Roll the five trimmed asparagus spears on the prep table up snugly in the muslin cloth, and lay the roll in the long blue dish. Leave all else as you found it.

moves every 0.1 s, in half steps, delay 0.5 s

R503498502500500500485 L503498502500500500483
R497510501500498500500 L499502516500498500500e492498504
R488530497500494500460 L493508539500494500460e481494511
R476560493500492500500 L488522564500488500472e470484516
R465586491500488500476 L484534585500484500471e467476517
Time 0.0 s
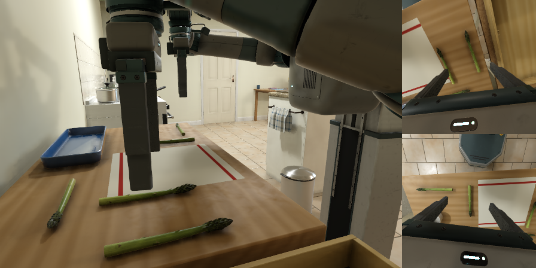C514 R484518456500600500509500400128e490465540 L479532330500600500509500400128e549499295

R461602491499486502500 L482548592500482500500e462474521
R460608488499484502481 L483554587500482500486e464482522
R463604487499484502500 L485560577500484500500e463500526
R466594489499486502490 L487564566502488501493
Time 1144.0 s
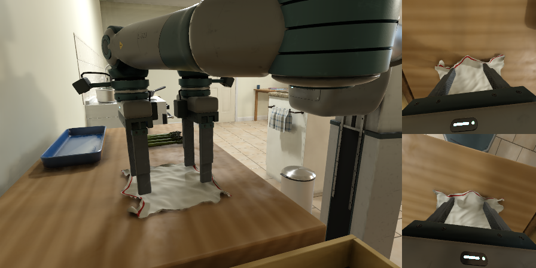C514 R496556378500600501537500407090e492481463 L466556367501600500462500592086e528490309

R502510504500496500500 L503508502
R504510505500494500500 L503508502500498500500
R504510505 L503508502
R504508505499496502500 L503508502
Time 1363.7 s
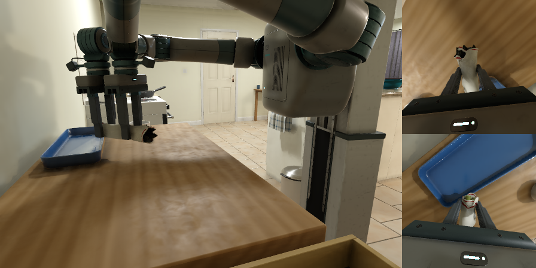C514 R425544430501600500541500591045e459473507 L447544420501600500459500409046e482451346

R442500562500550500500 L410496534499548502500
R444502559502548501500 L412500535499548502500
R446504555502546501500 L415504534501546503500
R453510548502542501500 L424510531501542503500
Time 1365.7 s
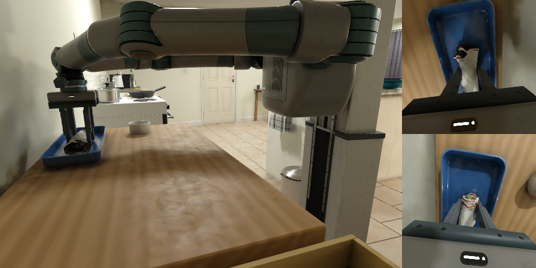C514 R393557460501600500595499530045e459481514 L400556437500600499405500470046e470477389

hold
R505496496
hold
hold
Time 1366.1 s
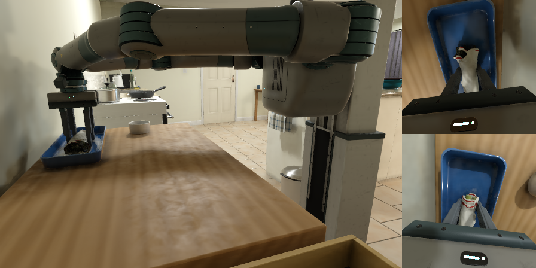C514 R393557460501600500595499530045e459481514 L400556437500600499405500469046e470477389

hold
R502498497
L503500499
R503498499 L504502501
R503500499 L504504501
hold
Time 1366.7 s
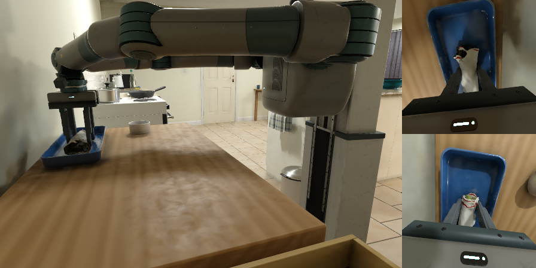C514 R393557459501600500595499530045e459481513 L400556437500600499405500469046e470477389

R503502499 L504504498
R501502498 L504504498
R503502499 L504504498
R503502499 L503504499
R503502499
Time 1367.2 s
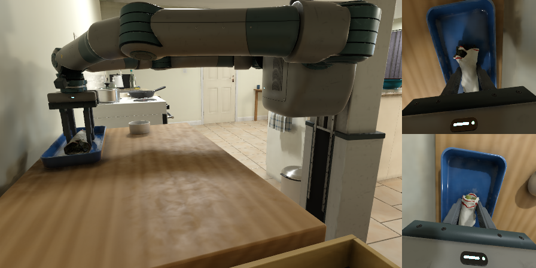C514 R393557459501600500595499530045e459481513 L400557437500600499405500469046e470478389

hold
hold
hold
hold
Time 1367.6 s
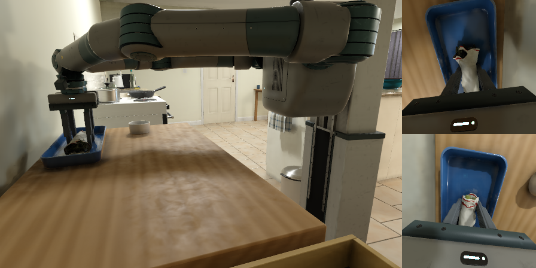C514 R393557459501600500595499530045e459482513 L400558437500600499405500469046e470478389

R503498499500500500505 L504498498500500500514
L504496498500500500505
R503496499
hold
R503496499500500500508 L502496497500500500507
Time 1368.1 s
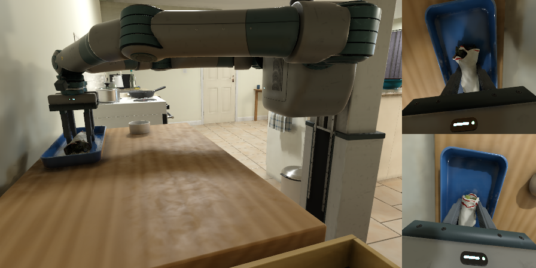C514 R393558459501600500595499530045e459482513 L400558437500600499405500469046e470479389

hold
hold
hold
R504498498500500500510 L503498499500500500510
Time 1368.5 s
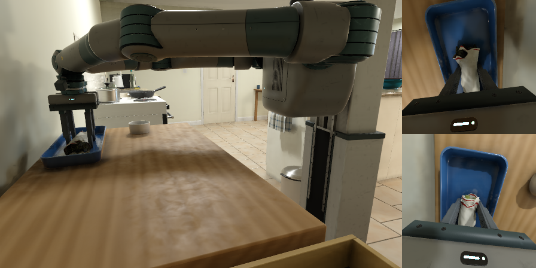C514 R393558459501600500595499530050e459482513 L400558437500600499405500469051e470479389

hold
hold
hold
hold
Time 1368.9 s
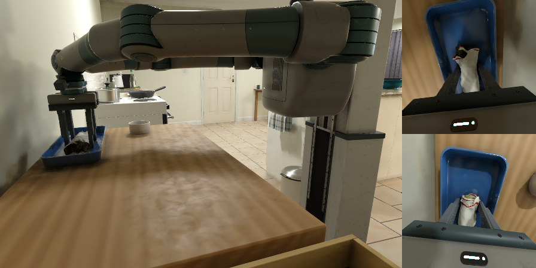C514 R393558459501600500595499530058e459482513 L400558437500600499405500469058e470479389

hold
hold
hold
L506498494e501498506
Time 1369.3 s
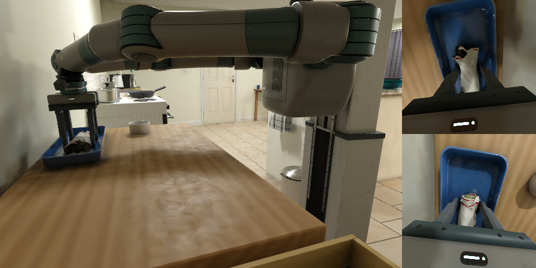C514 R393558459501600500595499530068e459482513 L400558437500600499405500469068e470479390

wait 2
R503496499
hold
L504498498
hold
R503496499499500502505 L504494498502500501504
R503488499 L504488498
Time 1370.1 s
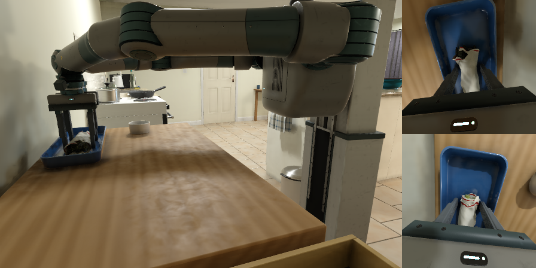C514 R393558459501600500595499530068e459482513 L400558436500600499405500469068e470477389

R503480499500500500497 L504480498
R504474498 L506474499500500500497
R504470498 L506470499
R504466501 L504466501
R504460501502500501503 L506462499500500500504
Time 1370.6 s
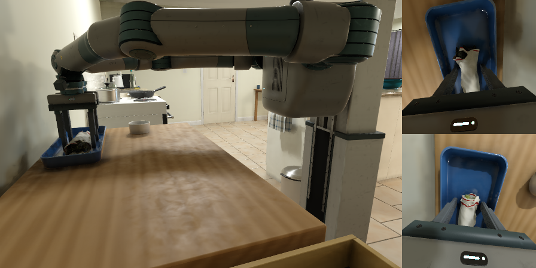C514 R393557459501600500595499530073e459482513 L400557436500600499405500469072e470477389

R506456502 L507454497
R506450502 L511448495
R509444504 L514442493
R512440508500500500503 L518440491
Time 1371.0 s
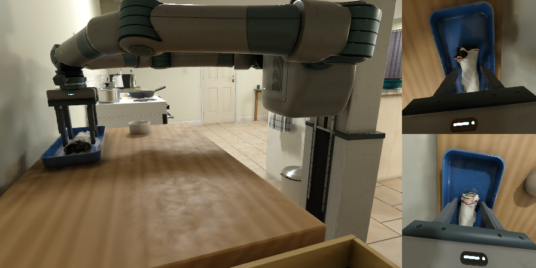C514 R393554459501600500595499530070e459480513 L401554436500600499405500469069e470475388

R516442508 L521442490
R518444509 L524446489500500500506e504466483
R522448510 L526452486e504466479
R526452512 L529456481500500500503
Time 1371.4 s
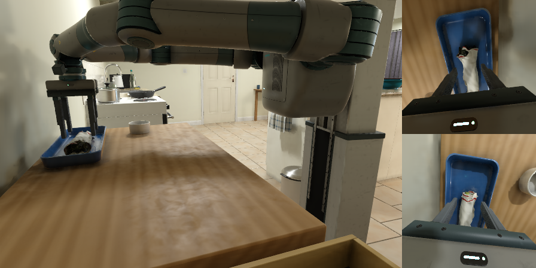C514 R394546459500600500595500530073e459476514 L401546436500600499405500469073e471471387

R530452513 L536460476
R536454514500500500504 L540464469
R542454516 L543464464
R548454518500500500497 L548466460
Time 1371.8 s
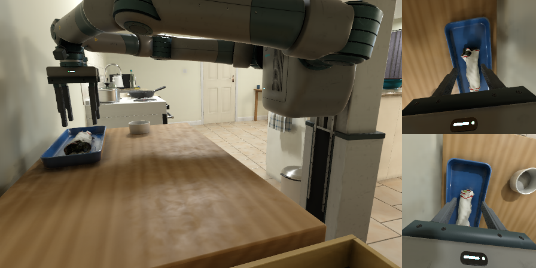C514 R396537461500600500595500530076e460471517 L404537435500600499405499470080e471465383

R555456522 L553464453
R559456523 L559466451e521470430
R564458526 L564466444501500498504
R570460528499500497500 L568466437
